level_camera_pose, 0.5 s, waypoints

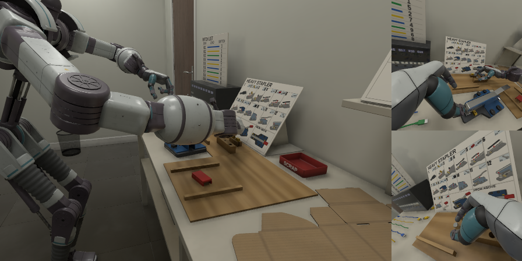R 114 324 1016, -37 54 76, 90 0 44, 14, tips 21 34 153, 23 82 155, 8 55 93. L -164 194 1214, 21 71 -67, -95 0 -30, 34, tips 21 -20 153, 21 -95 154, 9 -55 93. Camera 385, 0 30 96, 100 0 0
R528581504463554576590500544014t500500500i500500500m500500500 L459548554521571433405500470034t500500500i500500500m500500500

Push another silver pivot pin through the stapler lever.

R528581504463554576590500544002t500508500i501494500 L459548554521571433405500470035i499500500
